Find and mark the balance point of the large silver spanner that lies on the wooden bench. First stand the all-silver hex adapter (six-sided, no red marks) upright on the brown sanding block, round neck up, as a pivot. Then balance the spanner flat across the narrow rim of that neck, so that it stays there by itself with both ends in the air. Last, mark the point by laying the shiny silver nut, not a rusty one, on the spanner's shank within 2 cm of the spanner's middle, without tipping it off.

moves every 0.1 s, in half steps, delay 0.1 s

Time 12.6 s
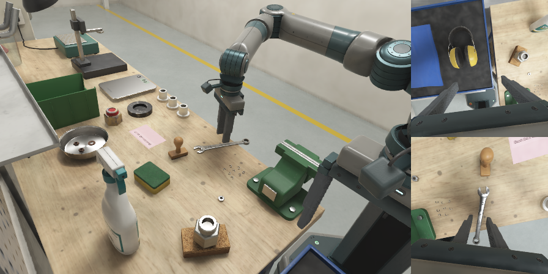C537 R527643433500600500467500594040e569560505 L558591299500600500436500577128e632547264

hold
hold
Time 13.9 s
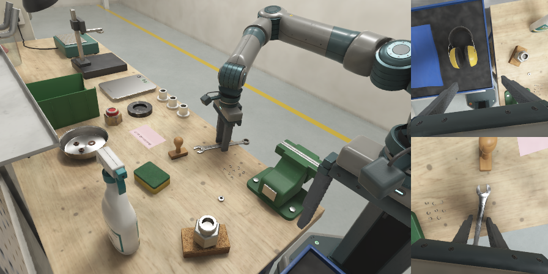C537 R527652433500600500467500594040e567561504 L558591299500600500436500577128e632547264

R503500500500500500460
hold
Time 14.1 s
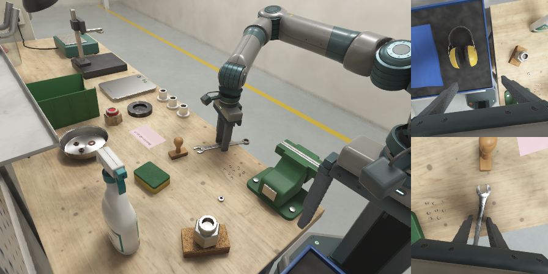C537 R527651433500600500467500594033e567561504 L558591299500600500436500577128e632547264

hold
hold
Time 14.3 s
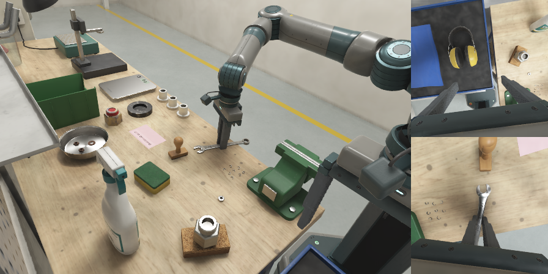C537 R527652433500600500467500594017e568561505 L558591299500600500436500577128e632547264

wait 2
R503490500
R503476500
R502450499
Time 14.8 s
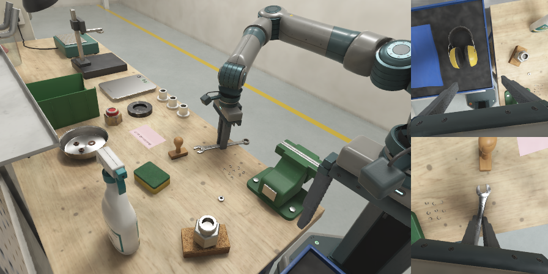C537 R527651433500600500467500594017e568561505 L558591299500600500436500577128e632547264

R502426499
R504400499
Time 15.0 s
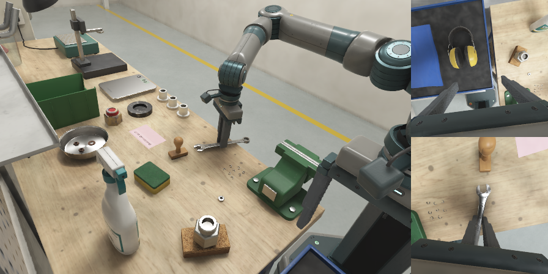C537 R527647433500600500467500594017e569560505 L558591299500600500436500577128e632547264

R504384492500502500500
R497390460
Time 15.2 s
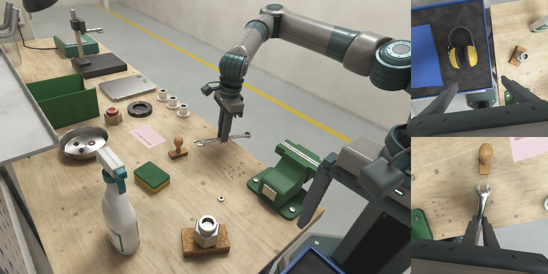C537 R527639433500600500467500594017e570558506 L558591299500600500436500577128e632547264

R490410422500504500500
R484442385500506500500
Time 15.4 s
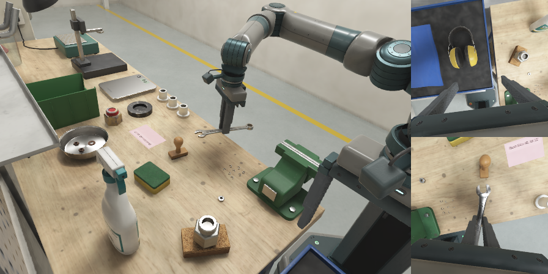C537 R527630430500600500468500595017e566560503 L558591300500600500436500577128e632547264

R481466365500506500500e398546395
R481480358500506500500e400538380
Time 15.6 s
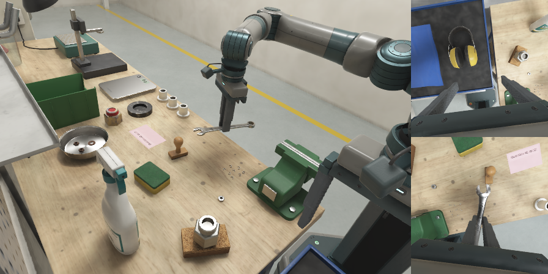C537 R525625420500600500469500595017e558565495 L558591299500600500436500577128e632547264

R481482358500506500500e406530373
R482484357500508503500e414528367
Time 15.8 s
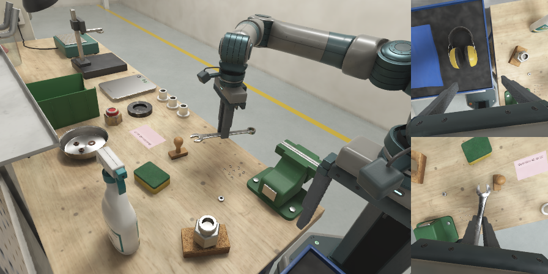C537 R523624408501600500471500596017e550567485 L558591299501600500436500577128e632547264

R482486357500508503500
R481488355498506501500
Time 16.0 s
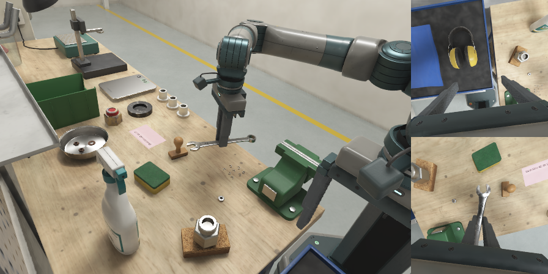C537 R521623396500600500473500596017e543569474 L558591299500600500436500577128e632547264

R481488355498506501500
R481488355498506501500
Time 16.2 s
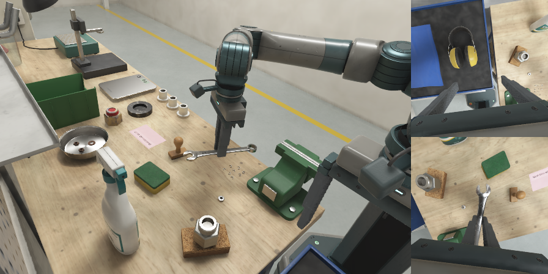C537 R519623384501600500475500597017e538571462 L558591299500600500436500577128e632547264

R482486357498506501500
R482486357498506501500
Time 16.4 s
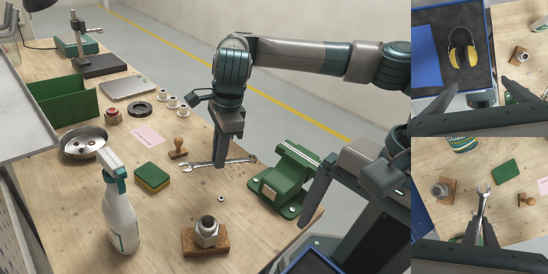C537 R517622372501600500477500597017e534572450 L558591299500600500436500577128e632547264

R482486359500506503500
R484492368500506503500
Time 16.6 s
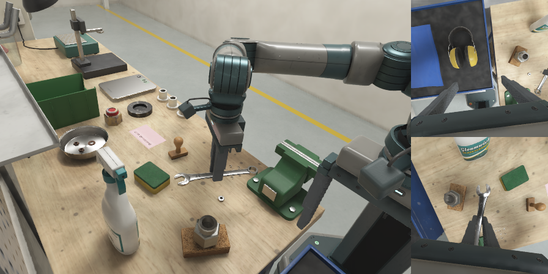C537 R516621360501600500479500598017e532573438 L558591299500600500436500577128e632547264

R485500383500506503500
R489514407
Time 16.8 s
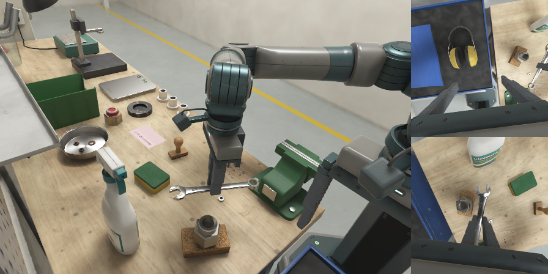C537 R514621349501600501480499598017e531573428 L558591299500600500436500577128e632547264

R493526432498504501500
R496532462
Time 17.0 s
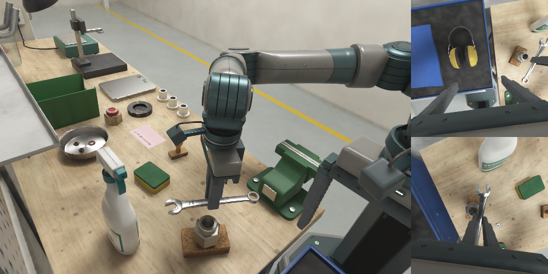C537 R513622342500600501482499598017e531574421 L558591299500600500436500577128e632547264

R499528483
R501516494e501502494
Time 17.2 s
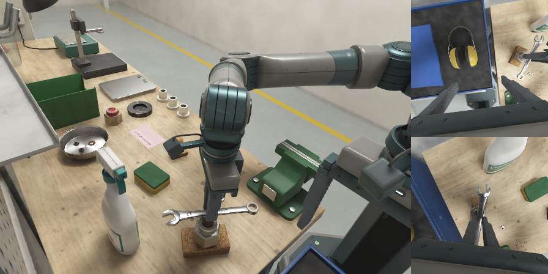C537 R512625339500600500482500598017e531575420 L558591299500600500436500577128e632547264

R503508498e501502494
R504500499e500498497
